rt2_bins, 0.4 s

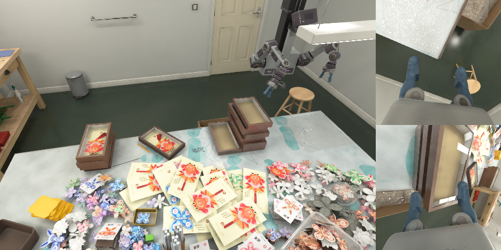R 502 -273 1054, 37 -50 -78, 46 -63 62, 72. L 355 251 1077, 14 -8 -99, -96 -26 -11, 72. Base. Camera 1821 -966 1971, -75 6 -66, 8 100 -1

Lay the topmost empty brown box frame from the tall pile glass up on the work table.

0 132 127 102 85 99 131 0 128 128 128 128 128 128 0 128 128 128
